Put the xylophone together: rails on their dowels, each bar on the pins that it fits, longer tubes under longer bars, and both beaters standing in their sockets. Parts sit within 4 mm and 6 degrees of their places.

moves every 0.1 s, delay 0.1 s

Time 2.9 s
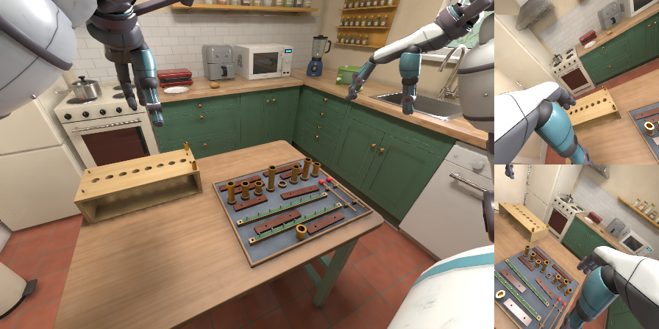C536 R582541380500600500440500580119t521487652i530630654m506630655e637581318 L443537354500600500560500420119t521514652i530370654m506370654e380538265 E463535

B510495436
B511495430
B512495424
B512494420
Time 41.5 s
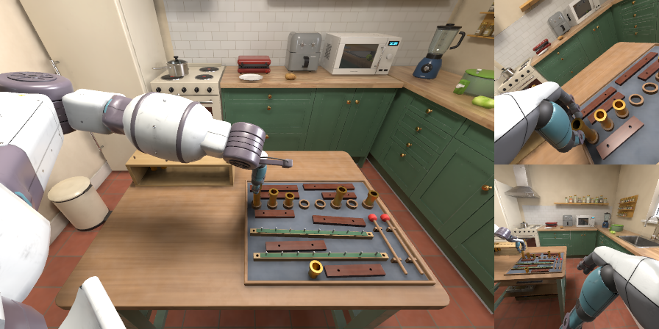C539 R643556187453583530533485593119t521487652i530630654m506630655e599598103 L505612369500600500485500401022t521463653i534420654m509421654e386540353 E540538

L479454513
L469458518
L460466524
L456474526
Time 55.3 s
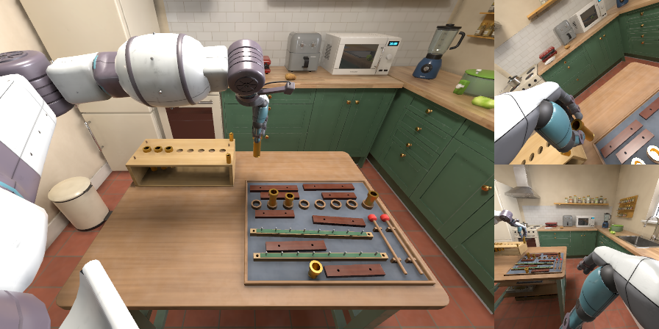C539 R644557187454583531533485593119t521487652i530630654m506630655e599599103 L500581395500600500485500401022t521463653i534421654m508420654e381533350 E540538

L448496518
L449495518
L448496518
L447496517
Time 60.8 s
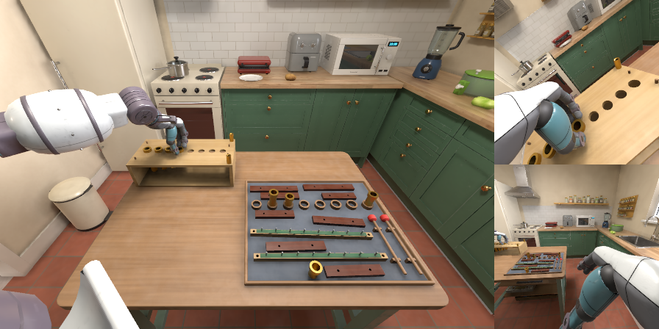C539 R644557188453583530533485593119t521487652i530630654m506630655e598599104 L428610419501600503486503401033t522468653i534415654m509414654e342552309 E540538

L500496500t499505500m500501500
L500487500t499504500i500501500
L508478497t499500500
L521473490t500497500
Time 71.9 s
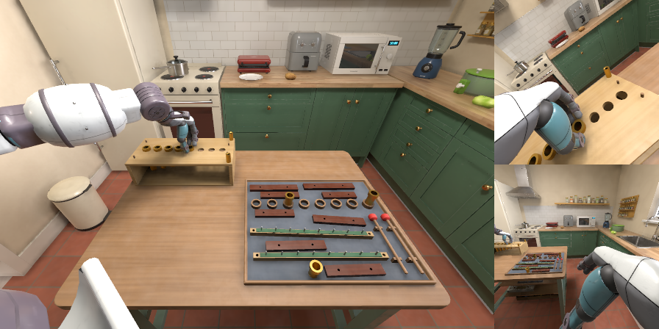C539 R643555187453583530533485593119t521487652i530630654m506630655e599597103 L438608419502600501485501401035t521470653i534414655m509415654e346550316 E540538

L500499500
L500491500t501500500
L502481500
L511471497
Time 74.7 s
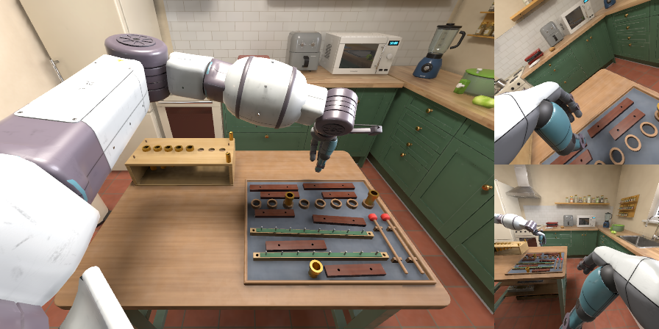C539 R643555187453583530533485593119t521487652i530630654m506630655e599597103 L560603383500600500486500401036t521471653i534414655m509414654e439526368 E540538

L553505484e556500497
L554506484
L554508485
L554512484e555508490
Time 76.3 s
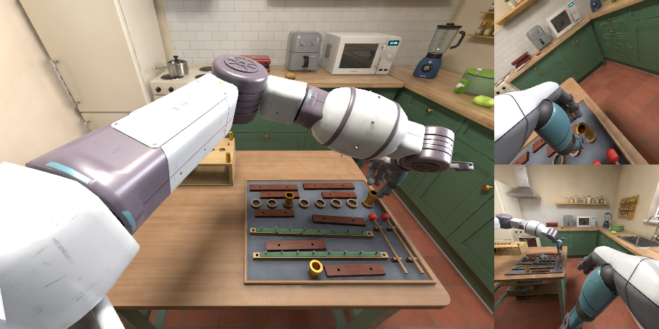C539 R643555187453583530533485593119t521487652i530630654m506630655e599597103 L607618369500600500486500401036t522471653i534414655m509414654e491536360 E540538

L500508500
L501516500
L501519500
L501514500
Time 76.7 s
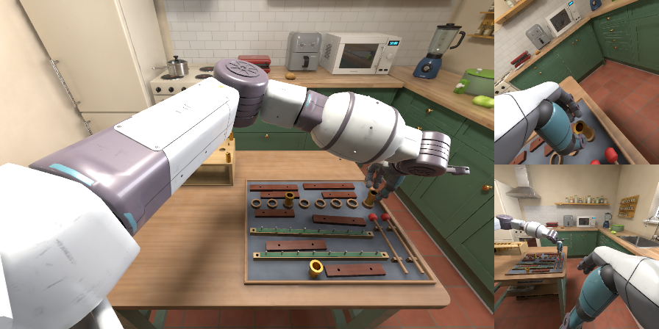C539 R643555187453583530533485593119t521487652i530630654m506630655e599597103 L607622370500600499486499401036t522471653i534414655m509414654e492538360 E540538

L500508499
hold
hold
hold
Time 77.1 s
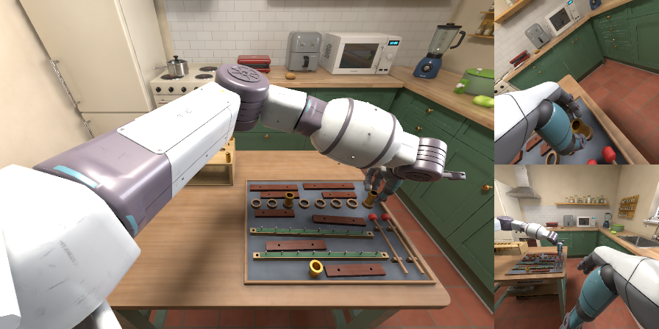C539 R643555187453583530533485593119t521487652i530630654m506630655e599597103 L607625369500600500486500401036t522471653i534414655m509414654e492540360 E540538

Lt500499500i500503499m500501500
Lt500495500i500506499m500505500
Lt500492500i500505500m500508500
Lt500496500i500503500m500505500
Lt500501500i500504500m499500500
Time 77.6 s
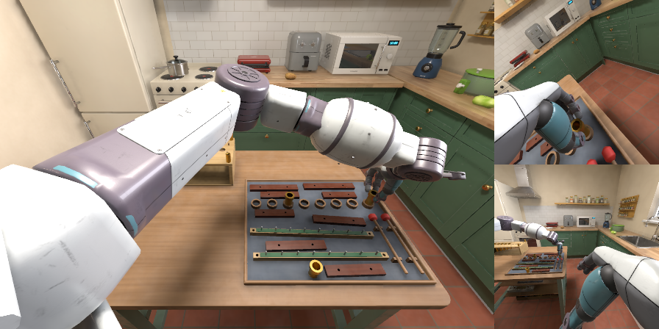C539 R643555187453583530533485593119t521487652i530630654m506630655e599597103 L607625369500600500486500401026t522466653i534419654m509419655e492540360 E540538

Lt500501500i500502500m500501500
Lt500495499i499501500m500503499
Lt501489497i499502499m500505498
Lt500493499i499501500m500503499
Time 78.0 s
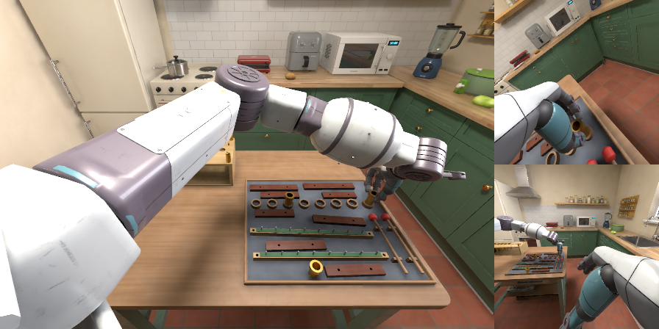C539 R643555187453583530533485593119t521487652i530630654m506630655e599597103 L607625369500600500486500401024t522465653i534420654m509420654e492540360 E540538

L500499500t500494499i500502499m500503499
L500497500t500493499i499503499m500504499
L500490500t501492498e499491500
L499483501t501491498i499504499m500505498
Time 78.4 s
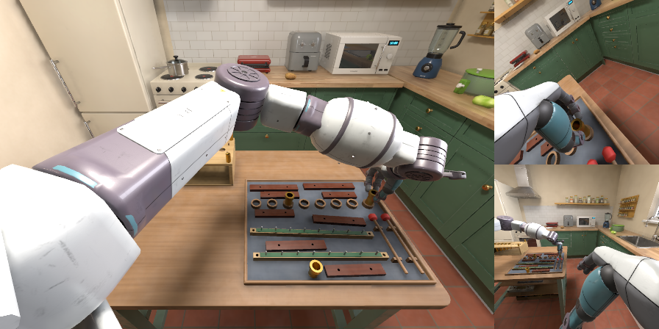C539 R643555187453583530533485593119t521487652i530630654m506630655e599597103 L607624369500600500486500401024t522464653i533420654m509420654e492540360 E540538

L490477503m500506498
L478478506
L463480512i500504499e463485512
L452484515500500500500t500490498i500505499e452487514
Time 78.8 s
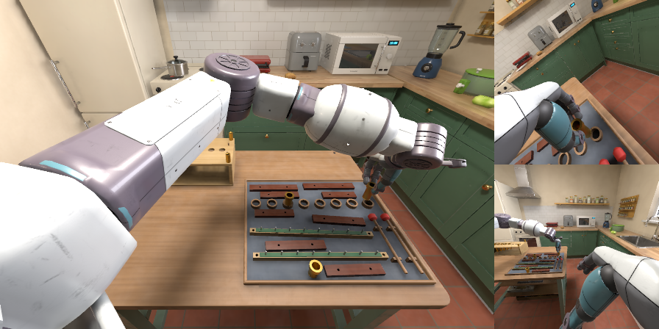C539 R643556187453583530533485593119t521487652i530630654m506630655e599597103 L601615371500600500485500401023t522464653i533420654m509420654e487535362 E540538

L447485517t500489497m499506498e447487513
L446486518t501487497i499506499m499507498e445490511
L448486518e446491508
L446490517m500507498e445496506
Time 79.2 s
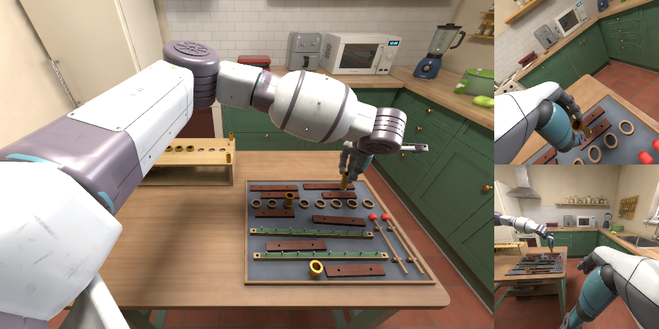C539 R643556187453583530533485593119t521487652i530630654m506630655e599598103 L577609379501600500485500401022t521464653i534421655m509421654e461529368 E540538

L446489517e444494503
L444490517e441496501
L445487517e442496498
L445492516e443501495
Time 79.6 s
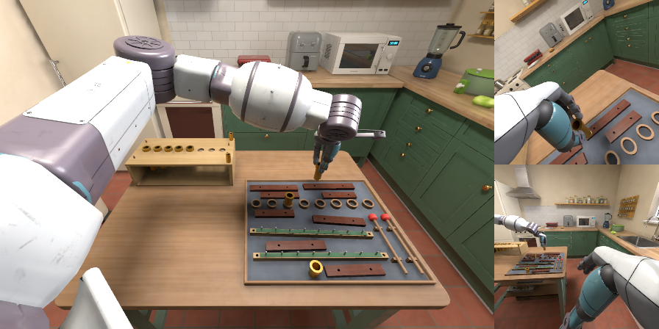C539 R643555187453583530533485593119t521487652i530630654m506630655e599597103 L554605386500600500485500401022t522464653i534421655m509421655e436527368 E540538

L447486517e444499492
L446489516e443499489
L447488517
L447489517
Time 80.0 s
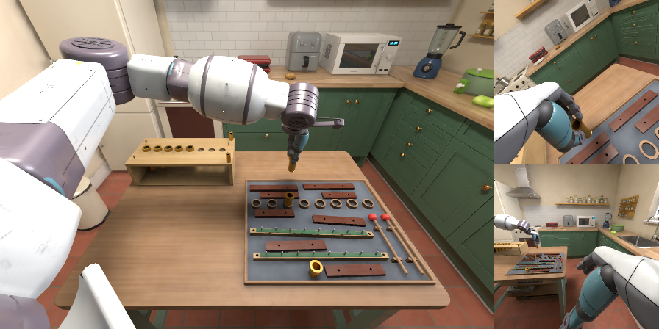C539 R643555187453583530533485593119t521487652i530630654m506630655e599597103 L532600392500600500485500401022t522464653i534421655m509421655e413527364 E540538

L447489518
L447490518e449505480
L447488519e451506478
L446487518e453508476
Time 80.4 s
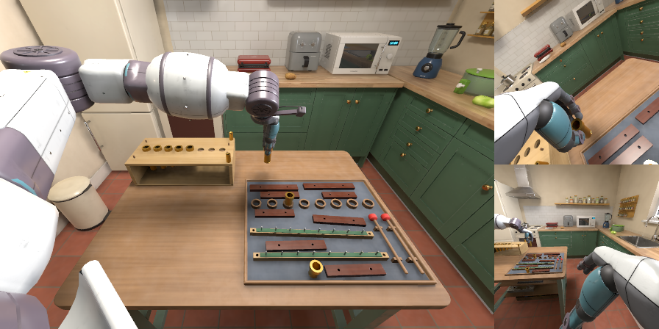C539 R643555187453583530533484593119t521487652i530630654m506630655e599598103 L513596399500600500485500401022t522464653i534421655m509421655e397530358 E540538

L446488517e454510474
L447488517
L446490518
L445492518
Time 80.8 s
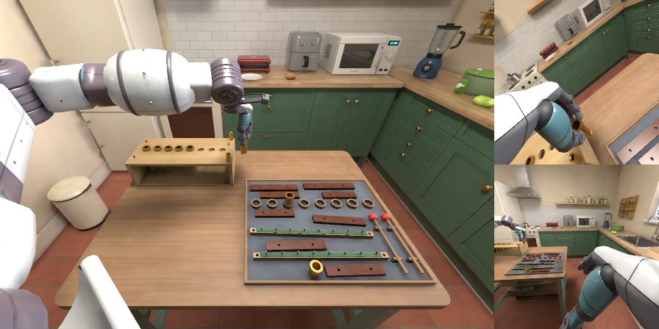C539 R643555187453583530533485593119t521487652i530630654m506630655e599597103 L488590407500600500485500401022t522464653i534421655m509421655e373536345 E540538

L445493517
L445493517
L446495517
L448499517
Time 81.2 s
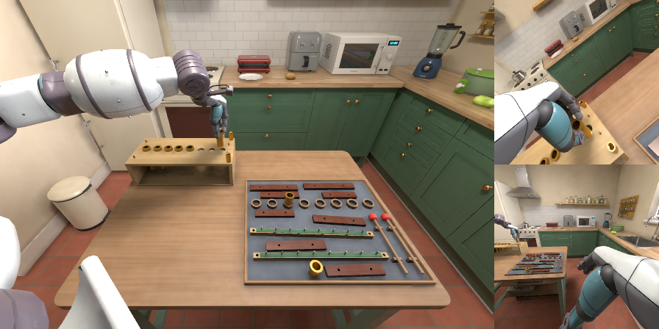C539 R643555187453583530533485593119t521487652i530630654m506630655e599597103 L468588413500600500485500401022t522464653i534421655m509421655e362540335 E540538

L454508515
L462514512e484512479
L478516507
L492513503
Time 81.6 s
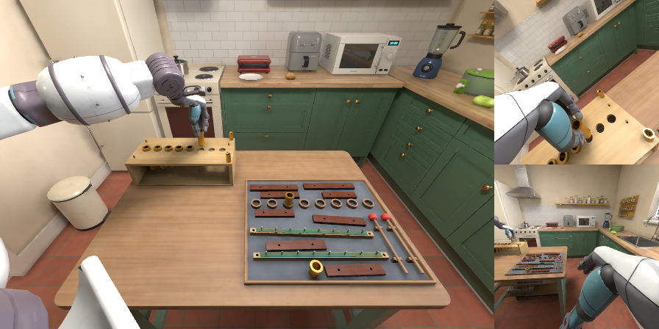C539 R643555187453583530533485593119t521487652i530630654m506630655e599597103 L450591419500600500485500401022t522464653i534421655m509421655e353545325 E540538

L499509500t501489497i499506498
Lt501492498i499505498m500505498
L500500500
Li499504499
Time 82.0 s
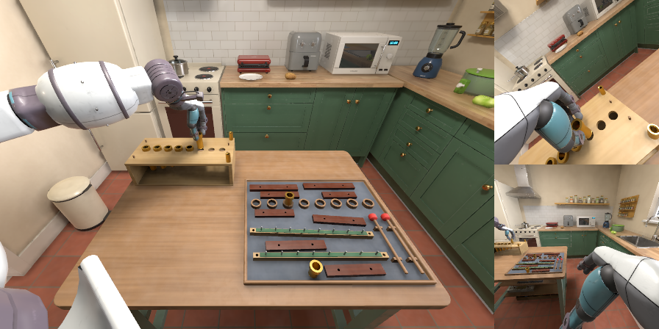C539 R643555187453583530533485593119t521487652i530630654m506630655e599597103 L449594419500600500485500401022t522464653i534421654m509421654e352546324 E540538

L500501500
hold
hold
hold
hold
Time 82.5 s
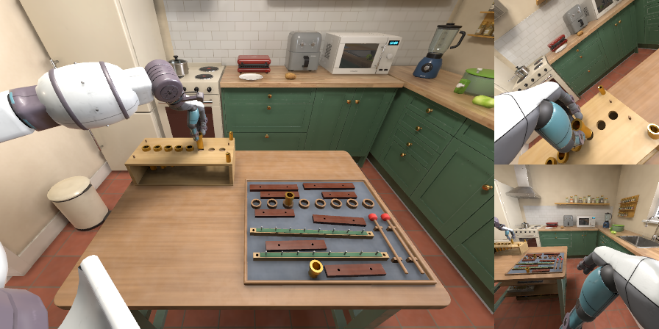C539 R643555187453583530533485593119t521487652i530630654m506630655e599597103 L450595419500600500485500401023t522464653i534421654m509421654e352546324 E540538

L499500500
hold
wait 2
L500503499
L500506498500500501500
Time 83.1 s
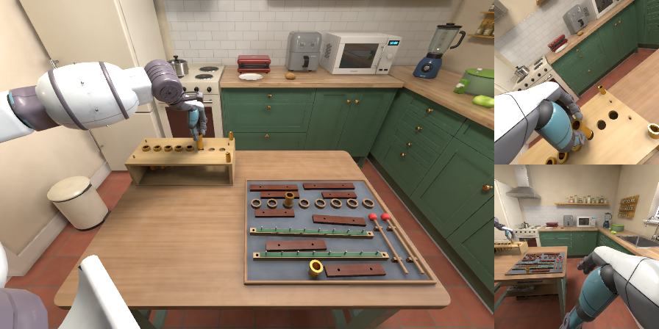C539 R643555187453583530533485593119t521487652i530630654m506630655e599597103 L449595419500600500485500401023t522464653i534421654m509421654e352546324 E540538

L500510498
L500514499
L500521500
L499526500
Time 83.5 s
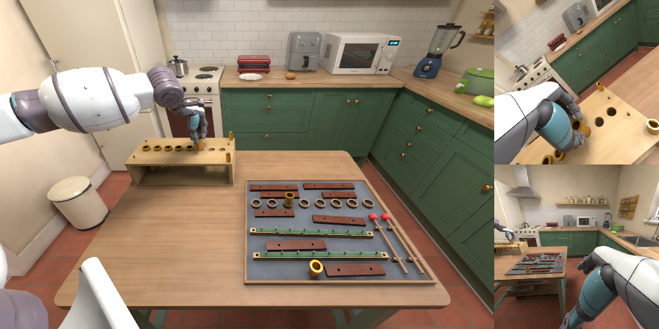C539 R643555187453583530533485593119t521487652i530630654m506630655e599597103 L449600418499600500486500401023t522464653i534421654m509421654e352546324 E540538

L499524500
L499517500
L500508500t500491498i499505499
hold
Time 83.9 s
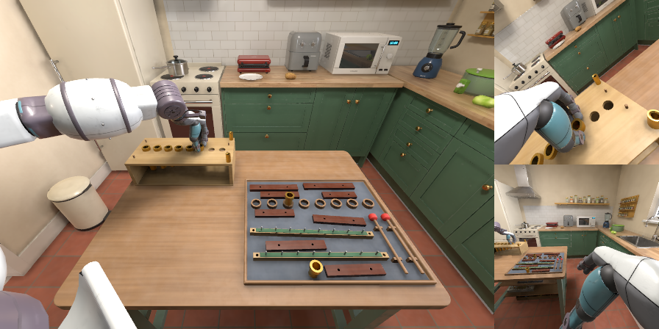C539 R643555187453583530533485593119t521487652i530630654m506630655e599597103 L449608419499600500485500401023t522464653i534421654m509421654e352546324 E540538

hold
hold
Lt500496499i500502499m500502499
Lt501500500i500499500m500501500
Lt500501500m500499500
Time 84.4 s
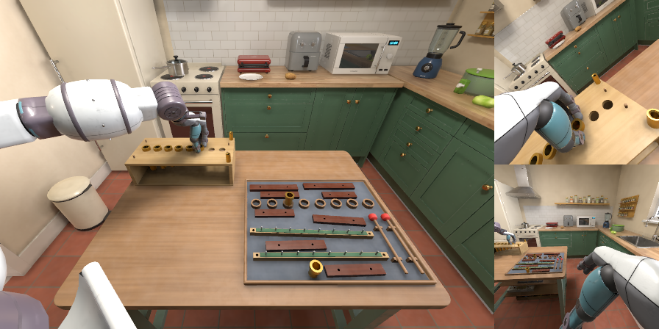C539 R643555187453583530533485593119t521487652i530630654m506630655e599597103 L449608419499600500485500401023t522465653i534421654m509421654e352546324 E540538

hold
Lt500501500i500499500m500499500
Lt500501500m500499500
Lt500505500i500494500m500494500
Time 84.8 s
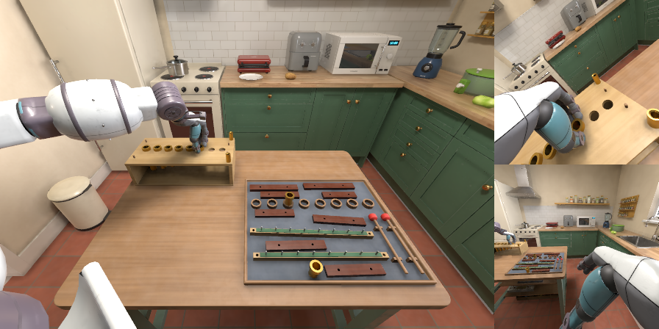C539 R643555187453583530533485593119t521487652i530630654m506630655e599597103 L449608419499600500485500401026t522466653i534419655m509419655e352546324 E540538

Lt499506500
Lt500503500
hold
L500496500t500499500
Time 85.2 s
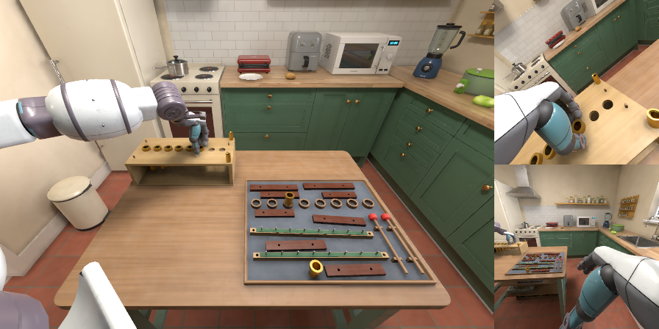C539 R643555187453583530533485593119t521487652i530630654m506630655e599597103 L449608419499600500485500401037t521471653i534414655m509414655e352546324 E540538

L501488499
L505478497
L513470492
L525471486
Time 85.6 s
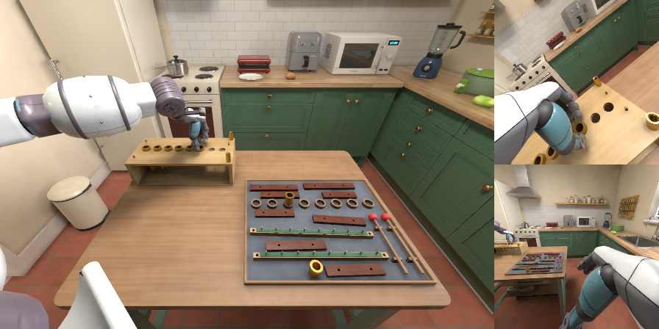C539 R643555187453583530533485593119t521487652i530630654m506630655e599597103 L450602418499600500486500401036t522470653i534413655m509413655e352545324 E540538

L537479479
L545489476
L547496473
L547500472
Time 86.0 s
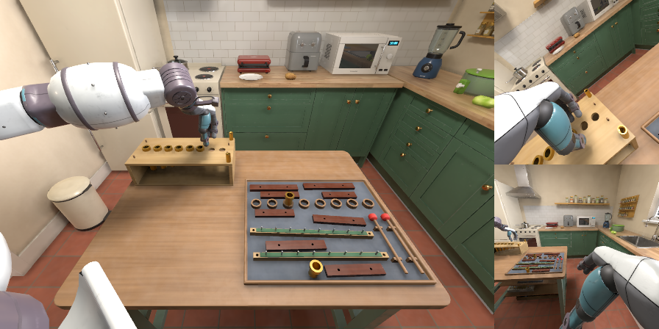C539 R643555187453583530533485593119t521487652i530630654m506630655e599597103 L466595409499600500486500401036t522470653i534413655m509413655e359542332 E540538

L546504471e525489525
Re499499500 L546506472e527487525
L546507473e531486526
L546508473e534488525
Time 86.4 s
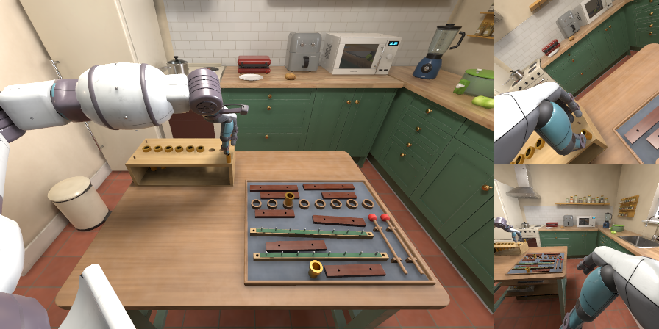C539 R643556187453583530533485593119t521487652i530630654m506630655e599598103 L485597398499600500486500401036t522470653i534413655m509413655e370538343 E540538

L547508473e536486526
L547509473e541487527
L547510473e544489527
L547512473500500499500e548492525
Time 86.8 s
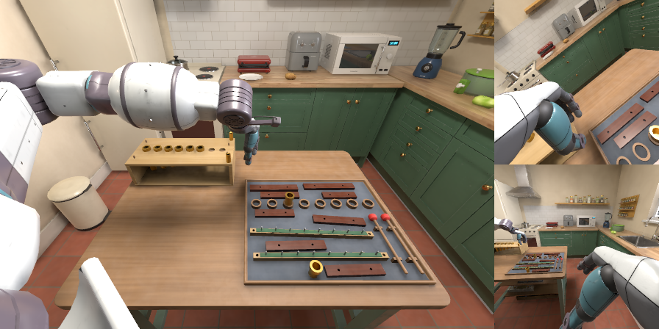C539 R643555187453583530533485593119t521487652i530630654m506630655e599597103 L504600386499600500486500401036t522470653i534413655m509413655e387533353 E540538

L547513473e549491523
L544517473e550494521
L542518475e550498519
L537524479e548503515
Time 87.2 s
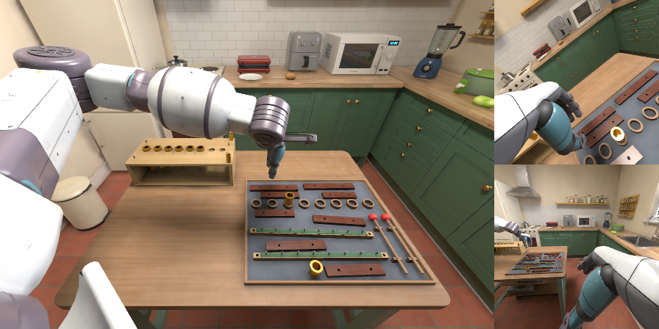C539 R643555187453583530533485593119t521487652i530630654m506630655e599597103 L522606375500600500486500401036t522470653i534413655m509413655e408530362 E540538

L531532483e540508513
L521532489e529511508
L510523495e516510504
L503511500e506504501
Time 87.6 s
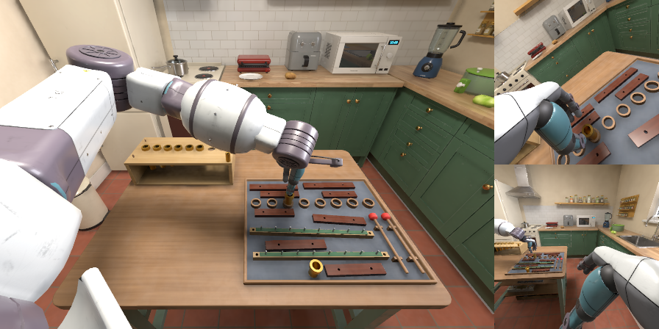C539 R643556187453583530533485593119t521487652i530630654m506630655e599597103 L534618369500600500486500401036t522470653i534413655m509413655e421534366 E540538

L498511499
hold
hold
hold
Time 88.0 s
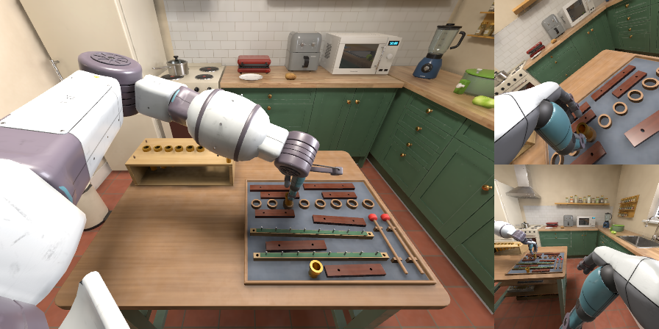C539 R643556187453583530533485593119t521487652i530630654m506630655e599597103 L534621369500600500486500401036t522470653i534413655m509413655e421535366 E540538

hold
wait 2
L500508501
L500516501
L500518500
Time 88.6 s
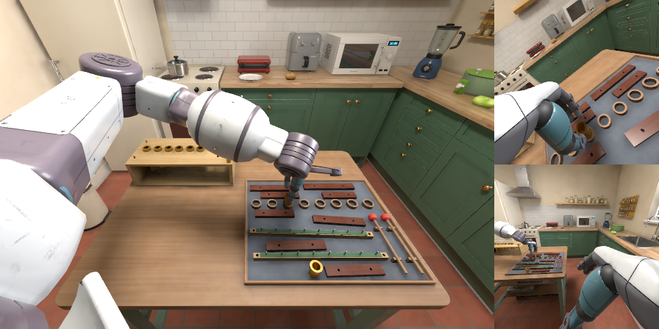C539 R643556187453583530533485593119t521487652i530630654m506630655e599598103 L534624370500600500486500401036t522470653i534413655m509413655e422536367 E540538

L500514500
L500508500
hold
hold
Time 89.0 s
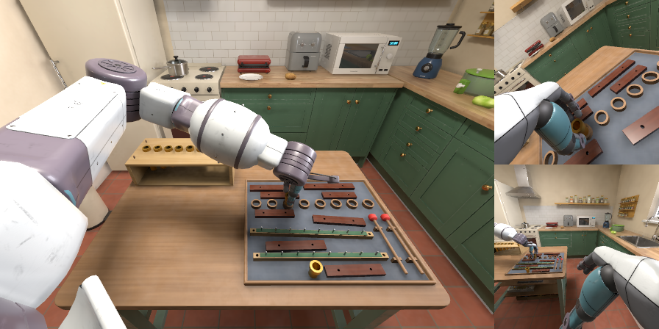C539 R643556187453583530533485593119t521487652i530630654m506630655e599598103 L534627369500600500486500401036t522470653i534413655m509413655e422538367 E540538

Lt500498500i500502500m500502500
Lt500495500i500506500m500505500
Lm500505500
Lt500496500i500506500m500506500
Lt500496500i500505500m500505500
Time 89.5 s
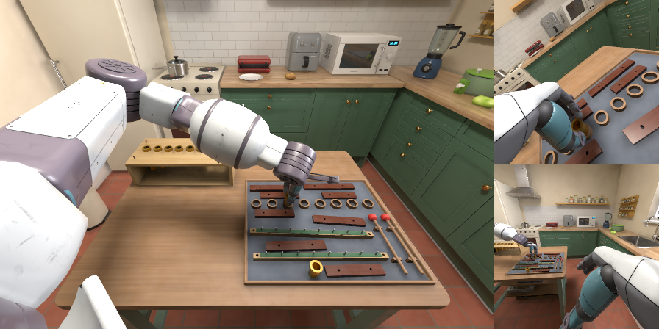C539 R643556187453583530533485593119t521487652i530630654m506630655e599598103 L534627369500600500486500401026t522466653i534419655m509419655e422538367 E540538

Lt500499499i499501499m500501499
Lt500493498i499502499m500502498
Lt501488497i499505499m500504498
Lt501487497i499506498m500505498
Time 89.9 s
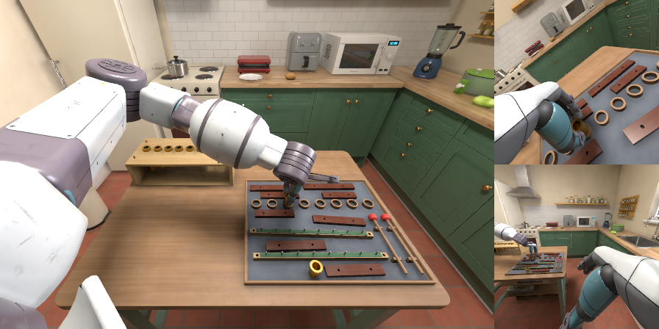C539 R643556187453583530533485593119t521487652i530630654m506630655e599598103 L534627369500600500486500401023t521464653i534420655m509420654e422538367 E540538

L500499500i499507498m500506498
L500497500t501488497i499507498m500507498
L500490500e500494499
L499481500e495488499
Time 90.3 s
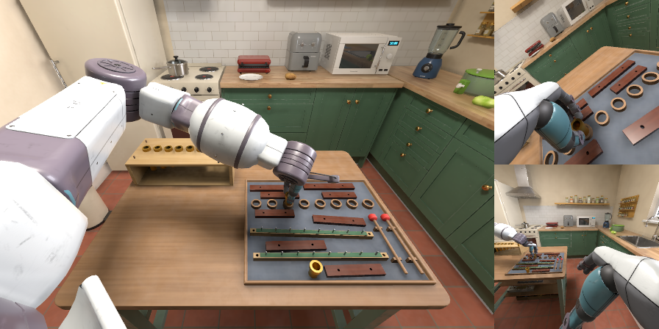C539 R643556187453583530533485593119t521487652i530630654m506630655e599598103 L534626369500600500486500401022t521464653i534421654m509421654e422538367 E540538

L498467502e490484498
L494458503e484483496
L489449508e477482494
L481449513e469482490
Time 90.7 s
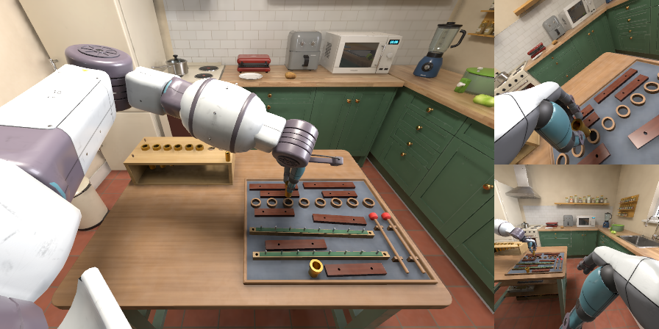C539 R643555187453583530533484593119t521487652i530630654m506630655e599597103 L532609371501600501485501401022t521464653i534421654m509421654e416530365 E540538

L471459519e462488487
L465462524
L460470527
L458476528
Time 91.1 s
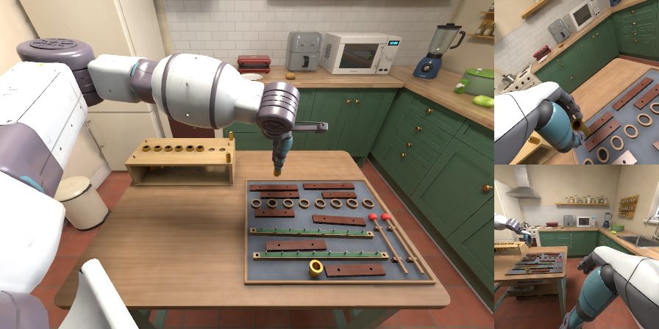C539 R643555187453583530533485593119t521487652i530630654m506630655e599597103 L518594380500600500486500401022t521464653i534421654m509421654e398528359 E540538

L456484530e456508479
L456488531e459508478
L456490531e459510477
L455492529e463514477
